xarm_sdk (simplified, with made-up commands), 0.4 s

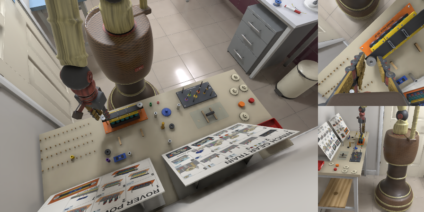R 421 -314 104, -1 0 -100, 78 62 -1, 31. Base. Camera 812 -298 774, -38 29 -88, 57 82 2
arm.set_servo_cartesian([421.0, -313.7, 104.0, -179.6, -0.2, 128.5])
arm.set_gripper_position(203)
base.move(0.0, 0.0, 0.0)

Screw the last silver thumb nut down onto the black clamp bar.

arm.set_servo_cartesian([420.9, -313.8, 104.0, -179.6, -0.2, 128.4])
arm.set_gripper_position(3)
